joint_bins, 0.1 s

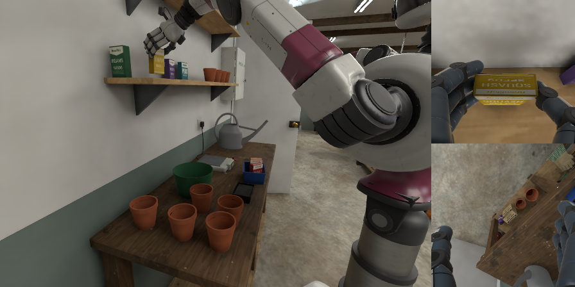R joints 124 23 11 38 -22 -87 -102, 637 -447 1264, 0 0 -100, 0 100 0, 126, tips 0 -75 145, 23 74 147, 0 74 147, -23 74 147. L joints 142 19 24 49 112 62 -39, 726 452 1506, 61 50 -61, 64 -77 1, 64, tips 0 43 145, 23 -32 146, 0 -38 147, -23 -37 147. Torso joints 349. Camera -172 621 1378, 86 -42 -27, -44 -90 2

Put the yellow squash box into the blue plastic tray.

128 128 128 128 128 128 128 255 128 128 128 128 128 128 128 128 128 128 128 128 129 128 128 129 128 128 128 99 128 128 128 128 128 128 128 128 128 128 128 128 128
